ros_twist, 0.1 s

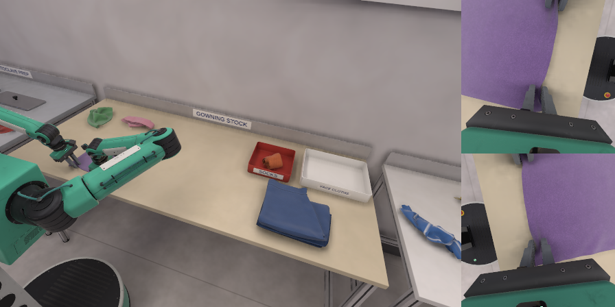R 456 -50 16, 16 25 -96, 99 -3 15, 14. L 464 123 17, 15 -25 -96, -99 3 -16, 14. Base. Camera -236 -860 901, 76 18 -62, 29 -96 7

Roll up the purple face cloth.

right_twist: {linear: {x: 0.008, y: 0.000, z: 0.004}, angular: {x: 0.02, y: -0.08, z: 0.00}}
right_gripper: {position: 0.010}
left_twist: {linear: {x: 0.004, y: -0.003, z: 0.000}, angular: {x: 0.00, y: -0.04, z: -0.01}}
left_gripper: {position: 0.011}
cmd_vel: {linear: {x: 0.000, y: 0.000}, angular: {z: 0.00}}
